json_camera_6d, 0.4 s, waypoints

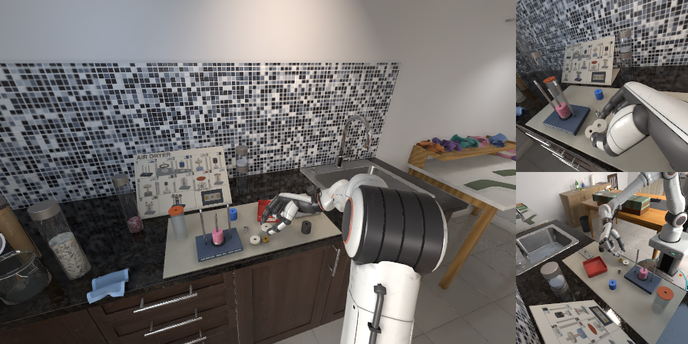R 36 199 791, -66 75 6, -40 -42 81, 18, tips 22 39 176, 22 94 177, 9 64 89, -14 60 80, -31 59 72. Camera 618, 0 -89 -46
{"arm": {"position": [0.036, 0.199, 0.791], "rotation": [-0.633, -0.515, -0.578, -0.398, -0.423, 0.814], "gripper": 0.018, "thumb": [0.022, 0.039, 0.176], "index": [0.022, 0.094, 0.177], "middle": [0.009, 0.064, 0.089], "ring": [-0.014, 0.060, 0.080], "little": [-0.031, 0.059, 0.072]}}

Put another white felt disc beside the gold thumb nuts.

{"arm": {"position": [0.036, 0.233, 0.809], "rotation": [-0.636, -0.514, -0.576, -0.395, -0.424, 0.815], "gripper": 0.003, "thumb": [0.022, 0.047, 0.174], "index": [0.023, 0.087, 0.176], "middle": [0.009, 0.064, 0.089], "ring": [-0.014, 0.060, 0.079], "little": [-0.030, 0.059, 0.072]}}
